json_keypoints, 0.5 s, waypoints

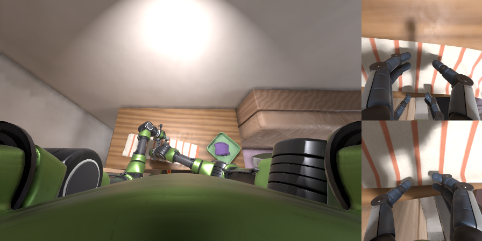R 237 166 839, 0 -1 -100, -12 -99 1, 42, tips 0 -30 146, 12 29 147, -12 29 147. L 362 148 840, 0 -1 -100, -14 -99 1, 43, tips 0 31 145, 12 -29 147, -12 -29 147. Base. Head 0 66. Camera 92 2 1821, 41 0 -91, 0 -100 0
{"right": {"points": [237.2, 166.5, 959.1, 241.0, 196.5, 838.9, 233.3, 135.1, 839.3], "thumb": [0.0, -30.3, 145.7], "index": [11.5, 28.6, 146.8], "middle": [-11.5, 28.7, 146.8]}, "left": {"points": [362.9, 148.9, 959.6, 358.0, 117.0, 839.9, 366.9, 179.1, 839.4], "thumb": [0.0, 30.6, 145.1], "index": [11.5, -29.2, 146.8], "middle": [-11.5, -29.2, 146.6]}, "base": [0.0, 0.0, 0.000], "head": [0.000, 1.152]}

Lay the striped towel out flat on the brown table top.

{"right": {"points": [233.7, 166.8, 922.5, 238.2, 197.0, 802.4, 229.3, 136.0, 802.6], "thumb": [0.0, -30.4, 145.7], "index": [11.5, 28.7, 146.8], "middle": [-11.5, 29.4, 146.8]}, "left": {"points": [368.4, 143.3, 923.0, 363.5, 112.7, 802.9, 372.8, 174.8, 803.1], "thumb": [0.0, 30.4, 145.1], "index": [11.5, -29.0, 146.8], "middle": [-11.5, -29.0, 146.6]}, "base": [0.1, -0.1, 0.000], "head": [0.001, 1.151]}
